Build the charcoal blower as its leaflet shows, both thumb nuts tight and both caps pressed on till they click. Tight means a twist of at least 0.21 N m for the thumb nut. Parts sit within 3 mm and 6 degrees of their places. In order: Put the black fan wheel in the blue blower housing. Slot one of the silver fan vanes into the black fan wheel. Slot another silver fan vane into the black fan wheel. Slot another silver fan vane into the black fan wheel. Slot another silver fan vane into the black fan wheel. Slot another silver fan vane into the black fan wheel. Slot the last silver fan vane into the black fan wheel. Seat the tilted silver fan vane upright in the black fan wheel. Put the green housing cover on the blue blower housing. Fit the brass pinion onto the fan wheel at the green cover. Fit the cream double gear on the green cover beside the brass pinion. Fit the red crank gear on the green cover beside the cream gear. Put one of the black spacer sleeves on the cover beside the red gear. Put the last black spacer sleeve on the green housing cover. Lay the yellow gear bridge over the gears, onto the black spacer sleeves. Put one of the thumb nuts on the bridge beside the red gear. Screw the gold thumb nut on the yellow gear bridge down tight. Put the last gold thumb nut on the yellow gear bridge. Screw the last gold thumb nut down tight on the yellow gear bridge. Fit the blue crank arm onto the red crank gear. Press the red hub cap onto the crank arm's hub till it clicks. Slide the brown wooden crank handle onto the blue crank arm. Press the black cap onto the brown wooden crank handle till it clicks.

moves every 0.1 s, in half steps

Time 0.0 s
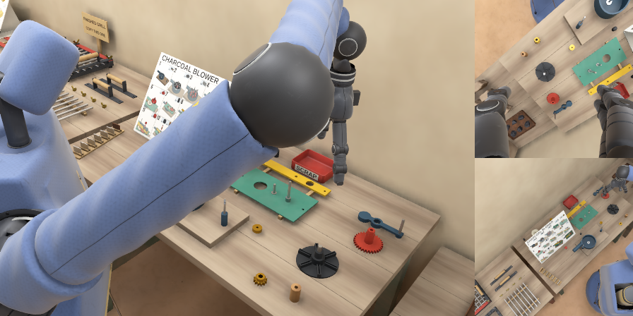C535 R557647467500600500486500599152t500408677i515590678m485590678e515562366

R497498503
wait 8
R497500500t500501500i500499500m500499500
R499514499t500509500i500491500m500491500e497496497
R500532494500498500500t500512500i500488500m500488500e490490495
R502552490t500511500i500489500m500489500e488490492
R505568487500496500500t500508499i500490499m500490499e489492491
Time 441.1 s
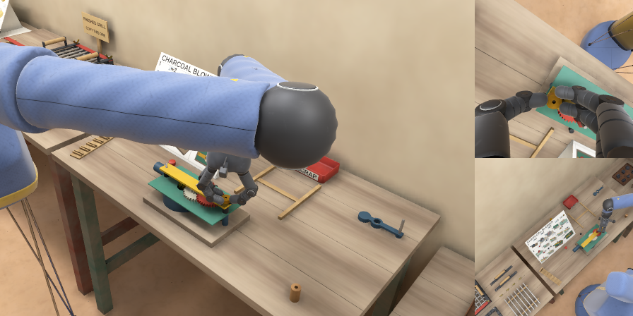C535 R500698483496600499402496520015t500478658i515511659m485520660e521581384

Rt500504499i500498500m500494498
R497498503
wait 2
Rt500502499i500500499m500498499
Rt500500499i500501500m500501500
Rt500498500i500502500m500502500
Rt500497500i500504500m500503500
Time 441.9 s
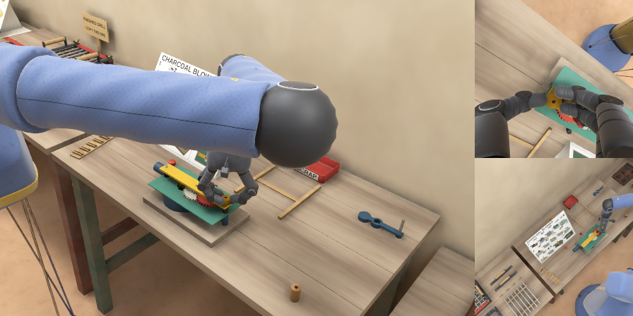C535 R500698483496600498402496518016t500477658i515510659m485521660e521581384

Rt500496500i500504500m500504500
hold
Rm500503500
Rt500501500m500502500
Rm500502500
hold
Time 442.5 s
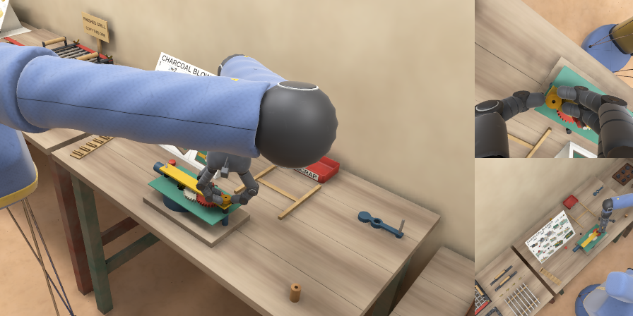C535 R500698483496600498402496518022t500475658i515514659m485525660e521581384

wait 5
Rm500499500
hold
hold
R499496501500494500500t500496500i500508500m500504500e499492501
R499496501500486500500i500512501m500505500e500482506
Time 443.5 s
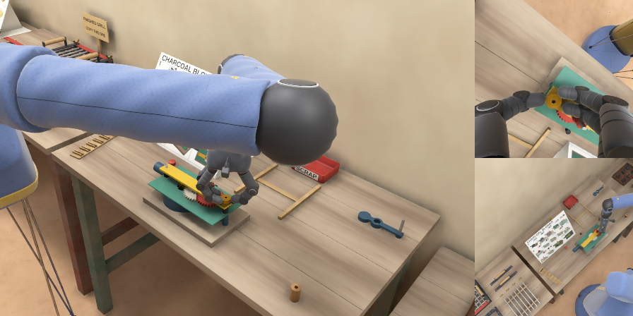C535 R500698483496600498401496515026t500473658i515517659m485527660e521580384

R497498503499476499500t500497501m500505500e501478510
R497498503500468497500m500502500e501484507
R499500501501464499500m500498500e499496499
R500496503503464497500
R497504503503462497500i500501500m500497500
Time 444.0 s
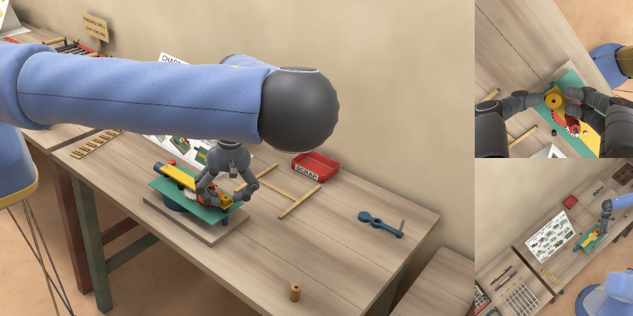C535 R500699484497600498401497489033t500471659i515526660m485528660e522576387

R500498506504462496500
R500500506503462497500
R497500506503464497500
R496500504501464499500e500498497
R496500501501462499500
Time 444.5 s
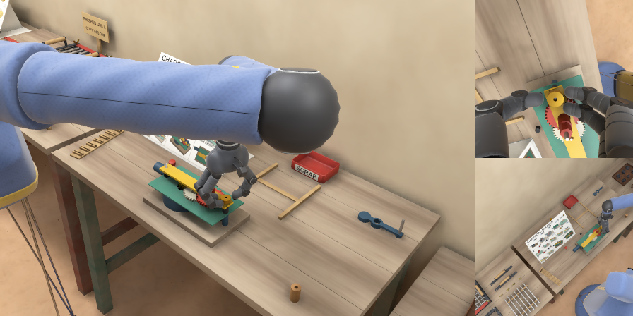C535 R500699485500600500412500452033t500471659i515526660m485527660e522577387

R496500501501462499500
R497502500500462500500
R497498500499464499500
R496498501499464499500
R496498501500462500500e499496496
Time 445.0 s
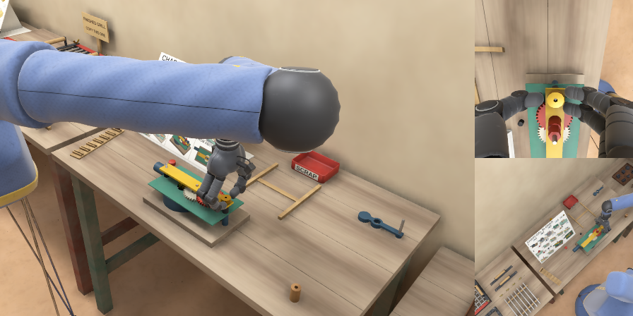C535 R500700485500600500431500428033t500471659i515526660m485527660e522577387

R497498500500462500500
R497496500500462500500
R496498501500462500500
R496498501500462500500
R497498500500464500500
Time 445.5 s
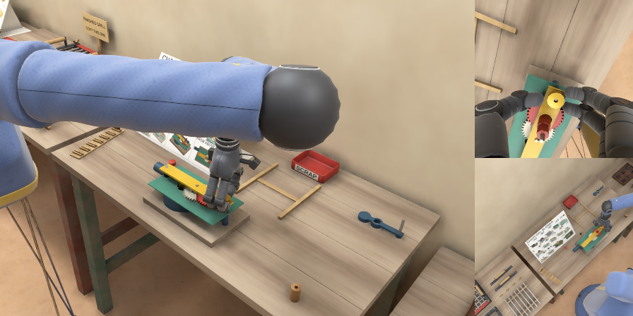C535 R500700485500600500464500407033t500471659i515526660m485527660e522576388

R497496500500464500500e497496494
R496496501500462500500e499496496
R496496501501462499500e497498497
R497496500500462500500
R497498500500462500500
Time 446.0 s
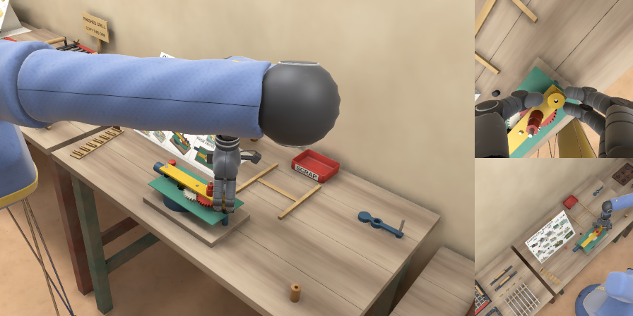C535 R500700485500600500494500400033t500471659i515526660m485527660e522575388

R496498501500464500500
R496498498499468499500
R497496500499472499500
R497496500500478500500
R496498501500484500500
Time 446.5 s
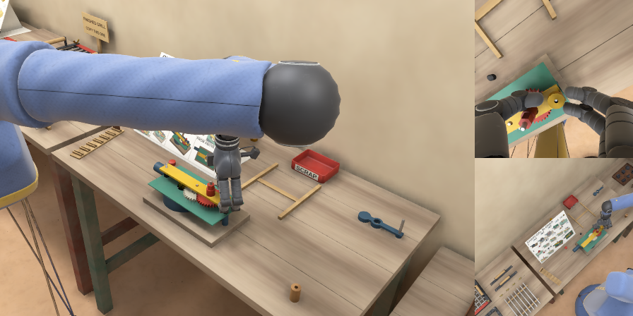C535 R500700485500600500523500403033t500471659i515526660m485527660e522575388

hold
hold
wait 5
R499496499t500505500i500495500m500495500
R499496496
Ri500495500m500495500
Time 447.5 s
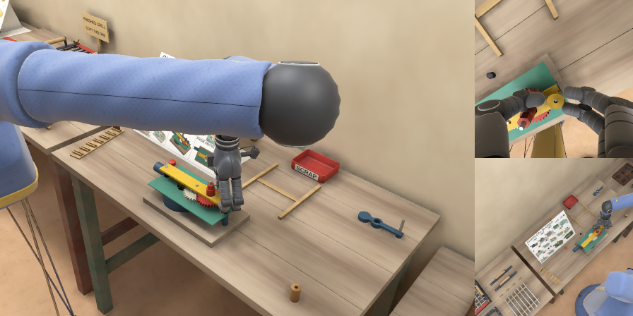C535 R500700485500600500525500403028t500474659i515524660m485525660e522575388

Rt500503500i500495500m500495500
R497498500t500503500i500495500m500495500
Ri500495501m500495500
R497498500500514500500t500498499i500495500m500499499
R497498500500540500500t500501499i500499499m500498499
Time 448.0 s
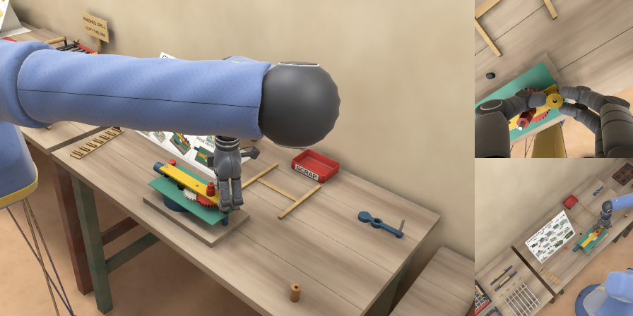C535 R500700485500600500522500402019t500477659i515518661m485519661e522575387

R499498501500560500500t500504498i500498498m500497498
R499498501501568499500t500507497i500498498m500495498
R499498501501568499500t500505497
R499498499500568500500t500506498i500496498m500494498
R499498499500566500500
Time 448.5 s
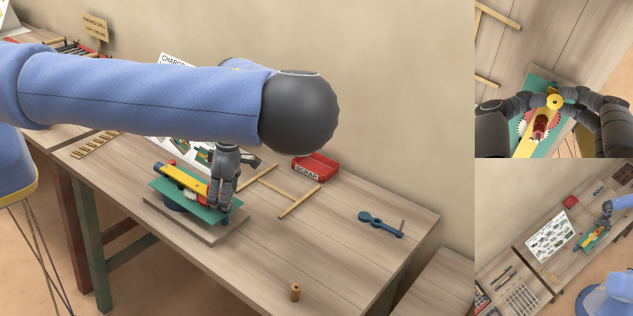C535 R500700485500600500464500407016t500479658i515517659m485517660e522578386

R499498499500568500500i500496499
R499498499500568500500
R499500499500568500500
R499500499500566500500
R499498499500566500500
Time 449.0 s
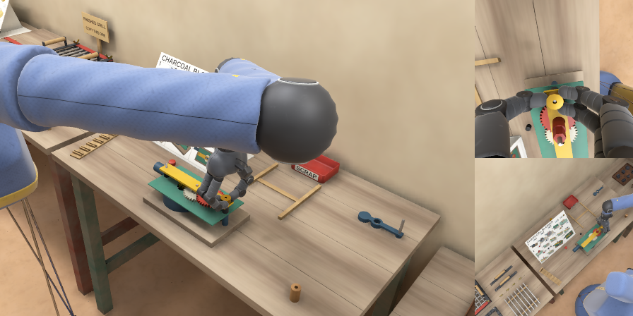C535 R501700484500600500416500445015t500479658i515516659m485517660e522580385

R499498499500568500500
R499500499500566500500
R499500499500546500500
R499498499500522500500
hold
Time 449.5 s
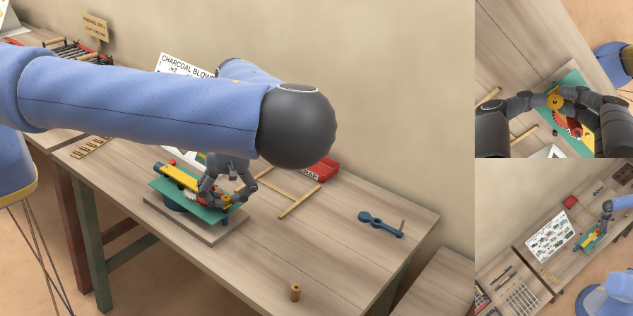C535 R501700484500600500401500488015t500479658i515516660m485517660e522582384

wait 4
R497498500500500500500
hold
hold
hold
Rt500503499m500496498
Rt500501499i500499499m500498499
Rt500499500i500501500m500501500
Rt500498500i500502500m500502500
Rt500497500i500503500m500503500
Rt500496500i500505500m500504500
Rt500494500i500509500m500508500
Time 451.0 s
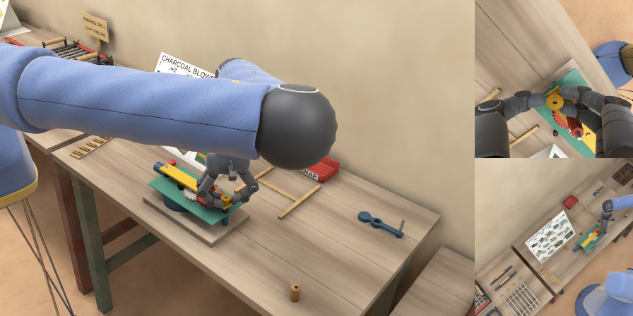C535 R501701484500600500401500489020t500476658i515519660m485520660e522582384

R497498500t500497500i500507500m500508500
Ri500504500m500504500
hold
hold
hold
R497498500500492497500
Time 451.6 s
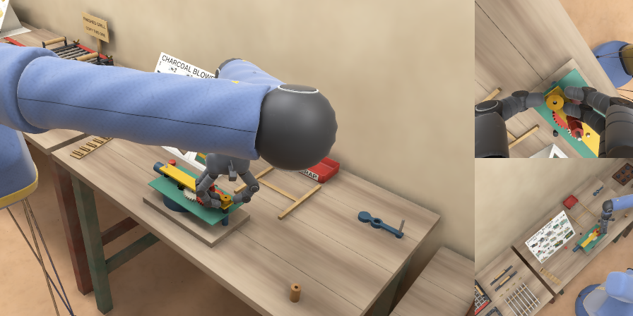C535 R501701484500600500401500488031t500473658i515526660m485526660e521582384

R499498501500460497500
R497498503500426500500
R496498501500408500500e499494499
R496496501500406500500
R496496501499404499500m500501501
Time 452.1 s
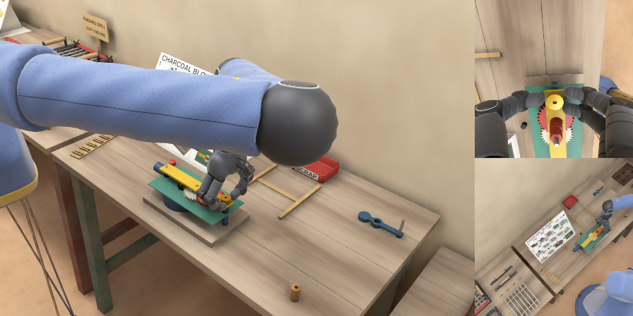C535 R501701484500600500432500427031t500473658i515526660m485526660e522581385

R494498503499404499500
R494498503500404500500e499496499
R496498501500406500500e499494496
R496496501500406500500e499496496
R494496500500412500500e499496496
